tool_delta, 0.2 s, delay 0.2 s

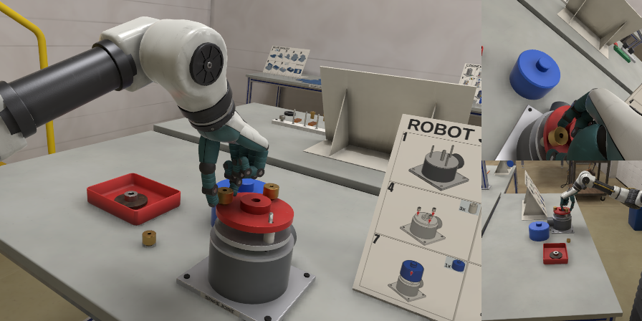R -7 234 520, 0 100 0, 59 0 81, 18, tips 15 24 124, 15 70 126, 7 43 73, -10 41 64, -21 39 59. Base. Camera 387, 3 33 94, 100 -8 0

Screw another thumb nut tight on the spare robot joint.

R499503500500500437501t501500501i500499500m500500501r500499502l500500501 B500500500
